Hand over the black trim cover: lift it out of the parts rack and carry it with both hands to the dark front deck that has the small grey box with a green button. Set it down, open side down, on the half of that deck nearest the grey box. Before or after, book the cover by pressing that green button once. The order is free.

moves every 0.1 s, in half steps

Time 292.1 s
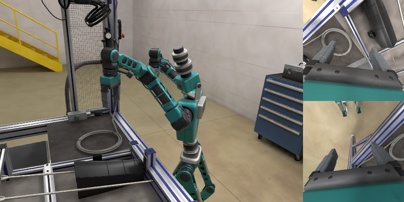C522 R504614599501600499467500406094e523593661 L455600491500600500467500406094e494579543

hold
R500494500 L500494500
R500480500e500482500 L500482500e500482500
R500464500e500464500 L500466500e500464500
R500454500e500456500 L500454500e501456498
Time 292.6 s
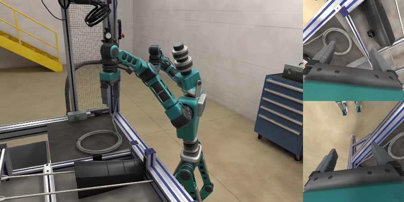C522 R504608599500600499467500406094e523589661 L455594491500600500467500406094e494575543

R500452500e501456498 L500450500e500456496
R500456500e501456498 L500454500e499458497
R500464500e499460502 L500464500e499460502
R500476500e497468505 L500476500e498466508
hold
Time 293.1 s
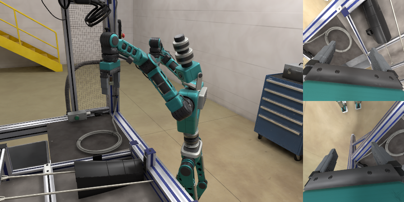C522 R504598599500600499467500406094e523578661 L455584491500600500467500406094e494564543

hold
hold
hold
hold
hold
L499500497
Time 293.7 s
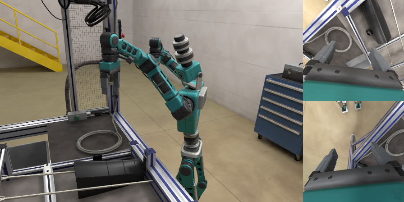C522 R504599599501600499467500406094e523578661 L455584491500600500467500406094e494563543

L500502491496500500500
L502502483492498498500
L503502477490498497500
L505502469488498498500e486514497
L509500462484496496500e480518499
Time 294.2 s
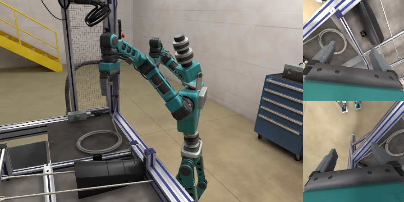C522 R504599599501600499467500406094e523578661 L456585485502600491468492405094e492565543

L510498455479496493500e479518498
L512496450474498493500e478520500
L517494446473498491500e476524499
L521486443470496489500e473526495
L524478440464496486500e472530497
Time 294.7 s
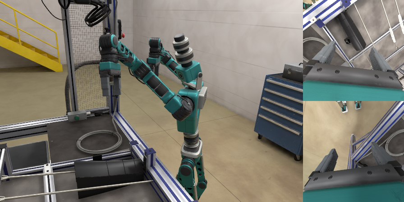C522 R504599599501600499467500406094e523577661 L460582470510593466470470410094e486571542

L528472442462498482500e471536496
L532462447460498477500e469538495
L535450450458498473500e469542495
L536438458455498470500e467546494
L534426470453498464500e468550492
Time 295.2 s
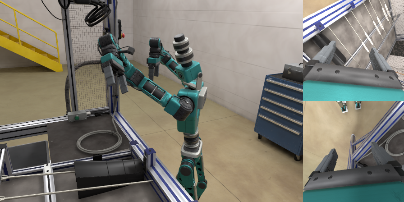C522 R504598599500600499467500406094e523577661 L468570457528571436462447424094e477582540

L530414486450496458500e470554493
L524402506448496453500e470558493
L516394526448494448500e470562489
L504390549447492445500e473564491
L490390571446486440500e476570485
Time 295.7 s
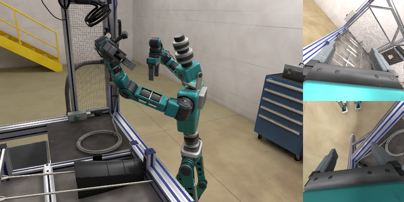C522 R504598599500600499467500406094e523578661 L473543461552514416438439452094e469598538

L482402574444478435500e475584466
L484428553444466435500e477596441
L484450539445460437500e486606418
L475462548445458437500
L459468571443456436500
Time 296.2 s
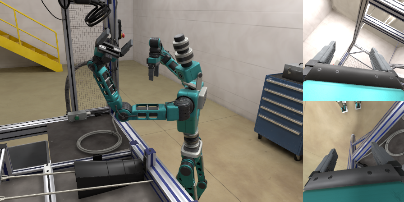C522 R504598599500600499467500406094e523577661 L467523479557433453419462455094e465623522

L439480592442456434500
L430500608441448436500e539582394
L459522618443432454500
L494538628440420478500
L488550654430424484500e563516393
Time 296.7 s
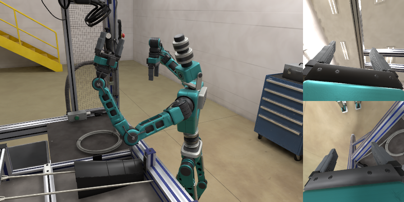C522 R504598599501600499467500406094e523578661 L456527512526408528441462429094e475642493

L441576683425438467500e563500404
L500500500500500500500
hold
hold
hold
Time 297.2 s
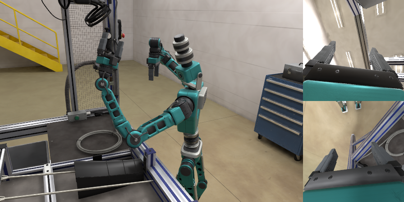C522 R504598599501600499467500406094e523578661 L456529517522409535445458428094e478643488

hold
L499498502500502500460
L489492517497506492460
L477484535493512483460
L472484546491516477460
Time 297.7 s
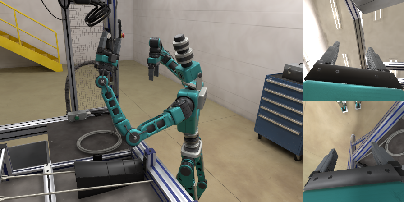C522 R504598599501600499467500406094e523578661 L452526522517409537437461433071e478641489

L467490550491518475460
L466500552490516472460
L466508552490516472460
L466512552490516472460
L465514554490514472461
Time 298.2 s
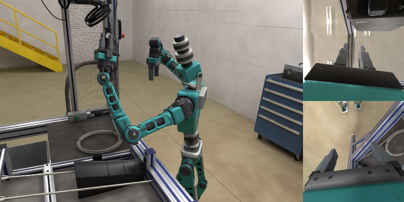C522 R504598599501600499467500406094e523578661 L443527537500411545419474448026e477638489

L465514554490514472500
L468514553491516473500
L470514550491514475500
L472514544491512477500
L483508525496506487500
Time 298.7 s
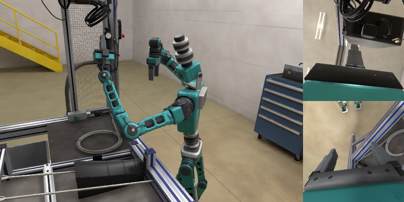C522 R504598599501600499467500406094e523578661 L435531551486416553409490460000e476634489

L494502508498502495500
L500500500
hold
hold
L495502504499500497500
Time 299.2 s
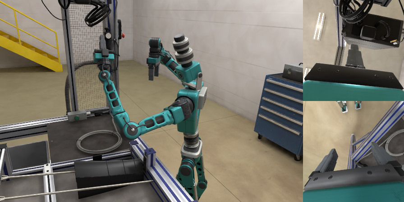C522 R504598599501600499467500406094e523578661 L435531551485417553408491461000e476634489

L486510518497504489500
L474522534493508478500
L460536551492510467500
L448552565489510456500
L437572573485510447500
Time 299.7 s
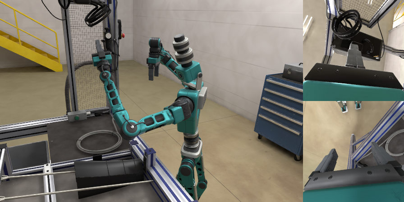C522 R504598599501600499467500406094e523578661 L426539562470426560406512467000e475632488

L431596577485508438500
L427622575484504431500
L429646567482500425500e501476494
L436664550482492423500e505472487
L446676530482486423500e506476488
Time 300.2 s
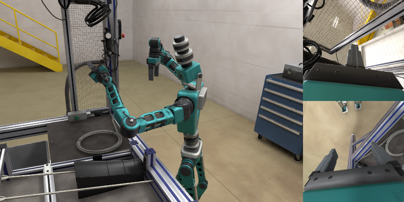C522 R504599599501600499467500406094e523578661 L406580582432476569437567461000e476627487

L457684509482480425500e506476489
Re500502500 L469682491481474432500e505478491
L481670472482472439500e505484491
L493646461483472446500e505484491
L503624456485474456500e503486495
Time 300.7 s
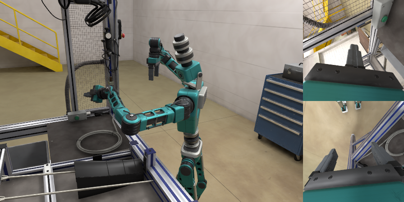C522 R504598599501600499467500406094e523577661 L400625576418531549494580440000e477622485

Re501500498 L505598460486476466500e502490496
L506570467491482475500e499494497
Re501498498 L506540480494490486500e501494498
L503518490
L501504498498498499500
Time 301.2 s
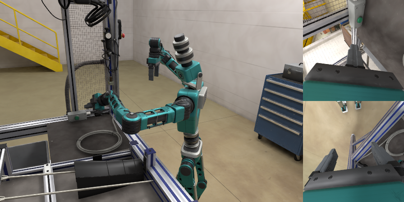C522 R504598599501600499467500406094e523577661 L401639570420547537514575435000e478620484

hold
hold
L482520509
L465542516
L458554521
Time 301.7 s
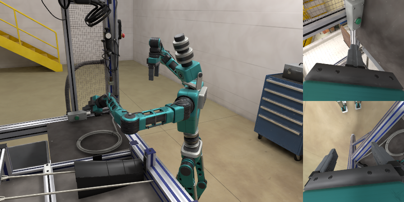C522 R504598599500600499467500406094e523577661 L397644572420547536514575435000e476622487

L457556523
L456558524
L456558524e482522538
L456556524503500499500e484520539
L458550523e485522542
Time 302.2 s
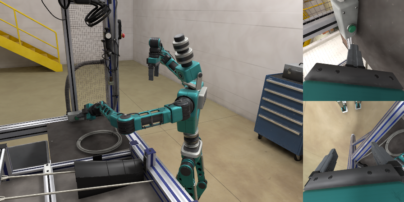C522 R504598599500600499467500406094e523577661 L384661579420547537515575436000e471629498

L467540524e485518542
L475530526
L480518526
L487512525
L491506522
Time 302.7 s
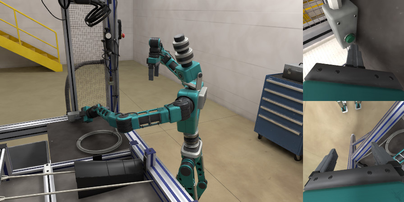C522 R504598599500600499467500406094e523577661 L378667586420547537515575436000e468633508

L491502518
L492500516
L493498514
L496498512
hold
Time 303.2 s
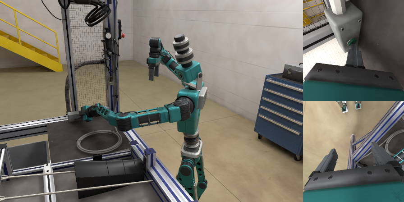C522 R504598598500600499467500406094e523577661 L377668589420547536515575436000e467633512

hold
R499500502500508500500 L509492482
R499500502500516500500e512486504 L522486457500502500521
R501500498500524500500e524474506 L532480438
R501500498500532500500e531468505 L540482428496500500500
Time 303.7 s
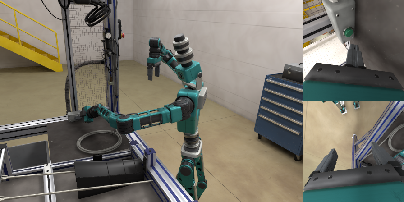C522 R504599599501600500454500411094e526574662 L382664579420547537514575435004e469632502

R500500500500540500500e539462502 L550484418488498496500
R499500502500546500500e547456500 L559486409484496492500
R502498501500548500500e544462498 L564486403482496491500
R499502493497548501500 L567488402480498492500
R488518467487548500500 L567488402478498491500
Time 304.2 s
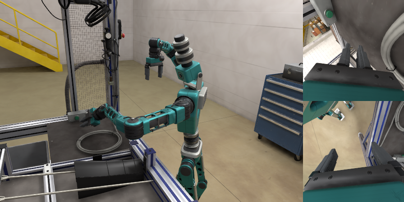C522 R504599597500600497420499440094e536565661 L398660553422557526520562424021e481625480

R479534437474548498500e493502492 L567488402478496491500
R472542420468548497500e480512492 L567488402480496492500
R471542413466548496500e471520491 L568486400480496490500
R470544410463548492500e472520490 L568486400479496489500
R470544410463546490500e474518489 L567486402478498491500
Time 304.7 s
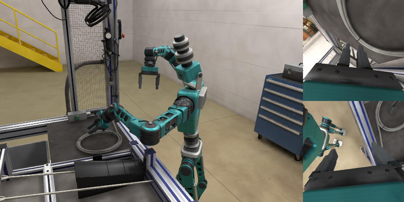C522 R496609577498596471402492480094e530568658 L415657528426566513527546415021e499621462

R471544413462544487500e472520488 L568486400478498491500
R472542411461544484500e472522485 L568486400479496489500
R471542413461542480500e470526480 L568486400479496489500
R469542412460540477500 L568486400478496491500
R469540412461540475500 L568484400480496492500
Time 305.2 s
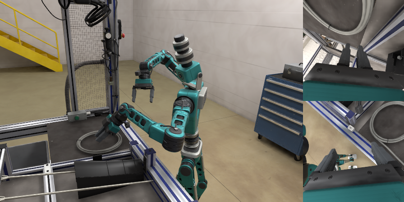C522 R487622551494578438404513526094e522575653 L435652498432573495533524409021e523622452

R471540413460536473500 L568484400480496492500e594510488
R471540413459530474500 L569484398478496491500e588514496
R470538415462524478500 L567484402479496489500e583512500
R473536418464516483500 L564486407480496490500e581508504
R478532430467510490500 L558488420484498492500e572504508
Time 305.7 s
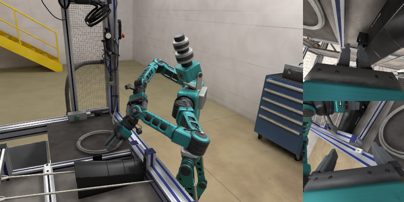C522 R478633528491553416418544537094e510588643 L452648472438576479536504407021e548624451

R485518459480506494500 L534492452489498494500e540506505
R496506487 L510496485e511504501
R501500498 L501500498
R501498498499500502500
R501500498
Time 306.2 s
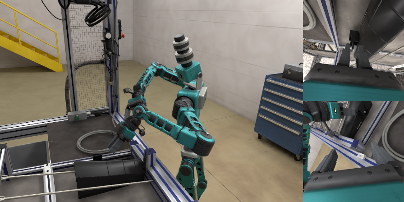C522 R477634525490549413419547536094e508593640 L455647468439576476537500407021e553625451

hold
L496502498500500500497
L484510492
L469516486500498500500
L463520485
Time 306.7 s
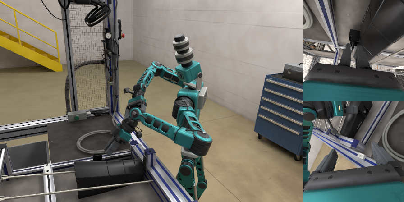C522 R477634525490549413419547536094e508593640 L452649466440576476538500407018e550624451

L463520485
L469516486
L476512490
L480510490
L483510493
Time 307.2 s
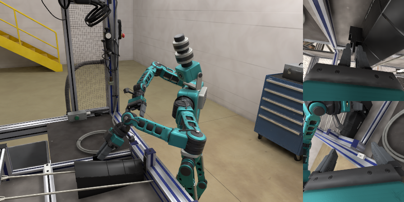C522 R477634525490549413419547536094e508593640 L443653462440576475538500407018e545623450

L491506495
hold
hold
L500500500499500502482
hold
hold
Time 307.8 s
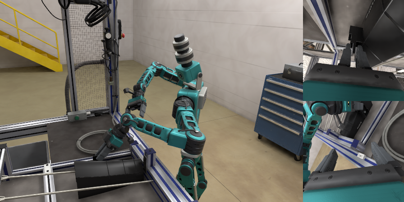C522 R477634525490548413419547536094e508593640 L442654462439575475538500407015e544623450

hold
hold
hold
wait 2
L491494500498500486504
L480486499496500473500
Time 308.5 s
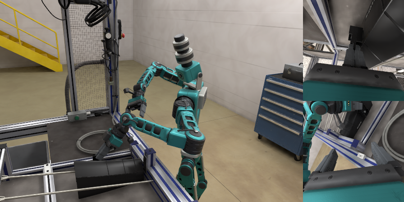C522 R477634525490549413419547536094e508593640 L442653462442577475538498407005e541623450

L474486502494498468500
L473488504495496470500
L473490509495492470500
L474490511497486471500
L485492512498482474500
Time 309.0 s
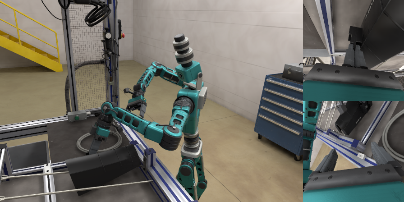C522 R477634524490549413419547536094e508593640 L435650463465588469540484410006e517620454

L501492512500480475500
L516494513498478478500
L524496515498474483500
L521500516498476487500
L515502515497480489500
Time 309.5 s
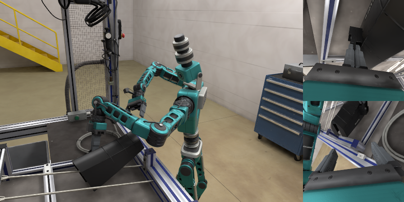C522 R477634525490549413419547536094e508593640 L437648467490592462555473421006e506620459

Re500500500 L512502515498482490500e481484510
L510504514497482492500e488474510
Re500498500 L510502512497482492500e489468508
L508504511497484492500e487468511
L510504512497482492500e487470511
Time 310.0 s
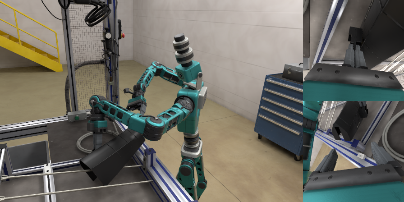C522 R477635525490549413419547536094e508593640 L440649471504591458566466433006e502614461

L510504514497476489500e483466516
L509504518495470488500e475462523
L508504520494468490500e474466525
L507506517493470492500e476472524
L509508514490472493500e476476524
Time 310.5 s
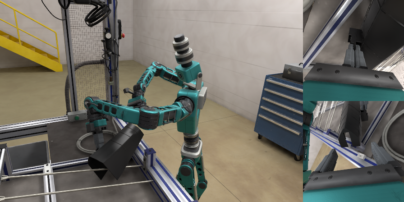C522 R477634525490549413419547536094e508593640 L443651475524587457578456455006e496605467

L507506513492480494500e484482519
L504502509497492496500e494490508
hold
hold
L500500500
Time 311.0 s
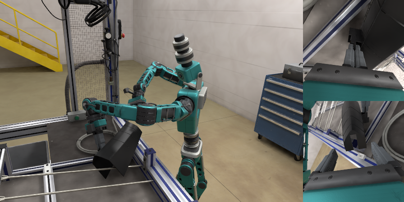C522 R477634524490549413419547536094e508593640 L444652477530585456581453464006e494602469

R499508493
R499522472498502504500 L500498500498500499500
R497532458495502504500
R497534453495502504500
R497530458
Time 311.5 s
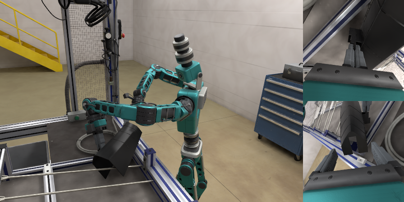C522 R476641517488546412418546535094e506597632 L444652477529585456581453464006e494602469

R498522465499502502500
R497516471
R496514473
R496512478
hold
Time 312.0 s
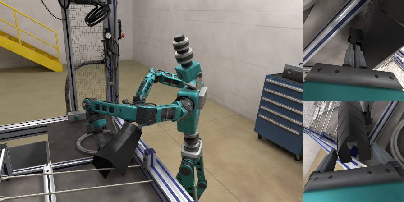C522 R475645508487546412418545536094e505601624 L444652477529585456581453464006e494602469

hold
R501500503500500500472
R500500500
hold
hold
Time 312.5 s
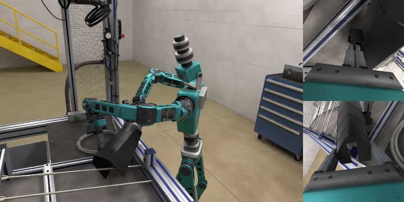C522 R475646508487546412418545536086e505601623 L444652477529585456581453464006e494602469

hold
hold
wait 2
R495488513496504498500 L490488520499504497500
R491478527496510495500 L479478536497510494500
R488472536496512495500 L472472549497512494500
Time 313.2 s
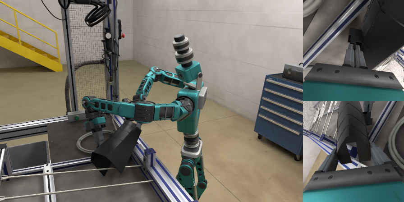C522 R474644510485545412420546538085e506598626 L442650479529584454579452462006e491600473

R487472538496512495500 L471472551497512494500e465468550
R480474546496514495500 L465472563496516495500e461466561
R474476559495516497500 L456470576494518499500e459468571
R469482567495518502500 L448472590495520502500
R468488571495520504500 L446476596495522504500
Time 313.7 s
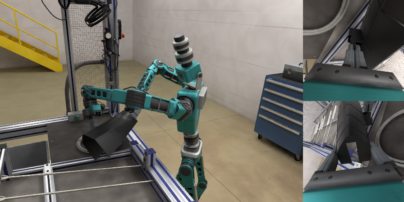C522 R467636525471540413428550548085e510587636 L431642500523581446571448452006e480592491

R465496572499520506500 L444482595495522509500
R461504570500518509500 L441486596496522512500
R459512571501518512500 L440492597497522514500e476494585
R457516570502518513500 L441496596500522518500e481496580
R456518567505518516500 L440498593501522519500e484502578
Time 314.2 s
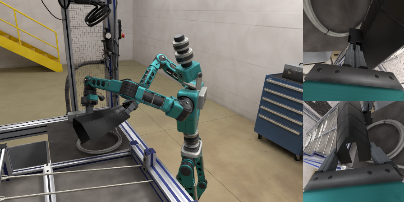C522 R457638545451536420434544560085e515580643 L416639528503581442565454440006e472590514

R452520565507520517500 L437500591503522520500e488508575
R449524564507520517500 L438504589502524522500e492512572
R448528561509520518500 L436506588503524524500
R444532559510520519500e493510487 L437508587506522523500
R444534556512520520500e483524498 L436510584508522524500
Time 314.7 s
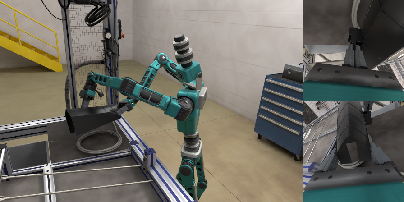C522 R444644561433532433440530574085e516578640 L401640551479582447560468426006e470595536

R440536554514520521500e476538508 L435512581509522525500
R439538552514518521500e473548513 L437512578511522526500
R447536542513516518500e476550512 L446512564512518524500
R456532533515514515500e479546509 L454512553512516520500
R461530527513512514500e480546508 L460514542511514517500
